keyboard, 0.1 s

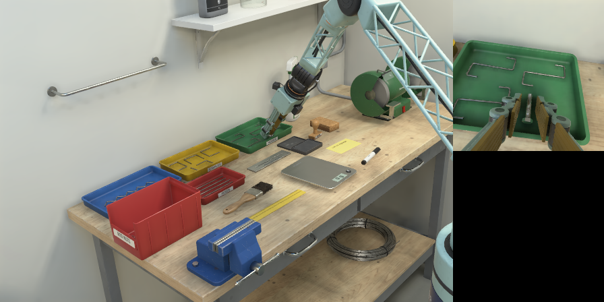R 114 839 2005, -41 82 40, 70 0 71, 31. Base. Camera 873, -3 42 91, 100 7 0

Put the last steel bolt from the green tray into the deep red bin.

> x31
